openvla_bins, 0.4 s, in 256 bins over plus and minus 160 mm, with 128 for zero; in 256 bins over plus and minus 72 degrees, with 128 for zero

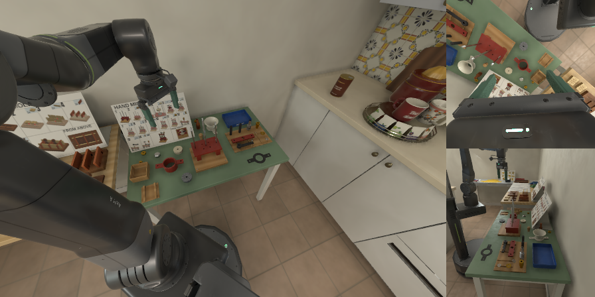R -210 -126 537, 0 64 77, -48 67 -56, 110. Base. Head -61 50. Camera 766, 0 -64 -77

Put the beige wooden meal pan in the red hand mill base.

128 128 128 128 128 128 255 94 43 150 128 128
